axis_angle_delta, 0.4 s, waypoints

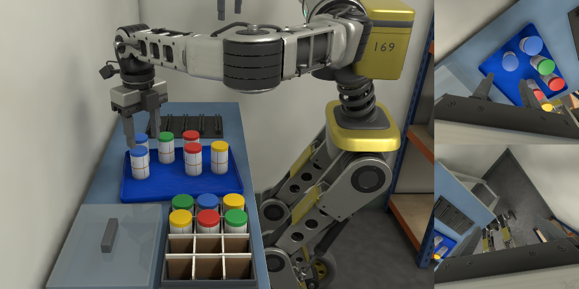R 331 -304 267, 0 0 -100, -34 -94 0, 110. L 451 302 118, 0 0 -100, -59 -81 0, 54. Base. Camera 191 1054 533, 11 -87 -48, -99 -13 1

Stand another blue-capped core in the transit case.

right position: 0.0 0.0 0.0
left position: 2.2 -1.6 -3.4; rotation: -0.18 -0.90 0.41 0.2
base: 0.0 0.0 0.0
